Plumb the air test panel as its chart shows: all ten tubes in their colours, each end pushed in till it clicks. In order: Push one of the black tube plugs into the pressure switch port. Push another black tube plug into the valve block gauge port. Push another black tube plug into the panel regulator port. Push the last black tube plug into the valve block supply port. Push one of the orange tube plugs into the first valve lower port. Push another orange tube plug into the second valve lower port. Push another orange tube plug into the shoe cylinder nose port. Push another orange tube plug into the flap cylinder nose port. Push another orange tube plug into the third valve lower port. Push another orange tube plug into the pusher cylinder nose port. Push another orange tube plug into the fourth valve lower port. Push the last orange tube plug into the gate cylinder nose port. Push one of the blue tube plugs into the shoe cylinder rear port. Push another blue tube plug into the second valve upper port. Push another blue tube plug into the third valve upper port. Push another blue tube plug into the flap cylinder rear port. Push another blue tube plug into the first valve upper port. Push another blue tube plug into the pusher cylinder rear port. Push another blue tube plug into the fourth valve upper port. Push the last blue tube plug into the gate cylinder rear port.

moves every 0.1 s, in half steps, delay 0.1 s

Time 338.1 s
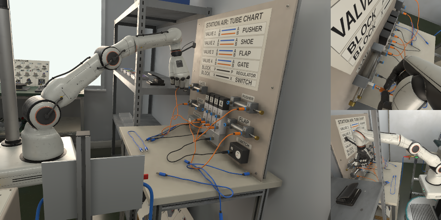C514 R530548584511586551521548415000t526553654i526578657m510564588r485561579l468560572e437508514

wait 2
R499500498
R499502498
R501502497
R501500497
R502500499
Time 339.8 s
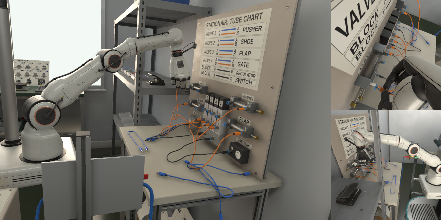C514 R532549585511586551520548415000t525553654i527578657m510564588r485561579l468560572e438511515

hold
R494500496
R491500493
R492498495t504518490
Rt503514492i502486492r500501500l501500500
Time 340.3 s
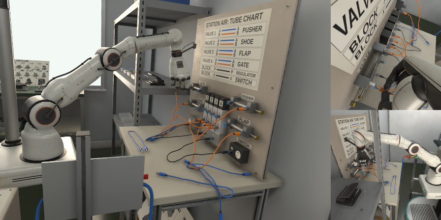C514 R531549584511585551521548415000t525553655i526578657m510564588r485561579l468560572e437509514

Rt503510495i502490495m500500499r500501499l500500499
Rt503509496i502492496
Rl501500500
Rm500500501r500500501
hold
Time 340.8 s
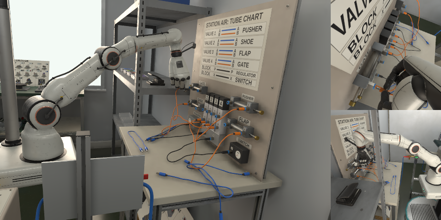C514 R531549584511586551521548415000t526553655i527578657m510564588r485562578l468560571e437509514

hold
hold
hold
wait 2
R499496496
hold
